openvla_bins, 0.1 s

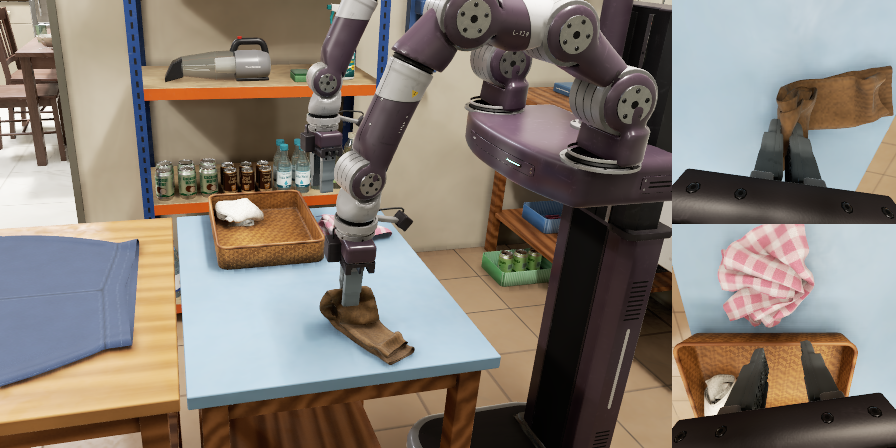R -30 -88 1372, -3 92 40, 42 37 -83, 38. L 22 121 1073, -6 88 48, 23 48 -85, 10. Base. Camera 1398, 3 -92 -40

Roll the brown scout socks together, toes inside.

128 128 128 128 128 128 103 131 127 121 144 111 127 16 128 128 128
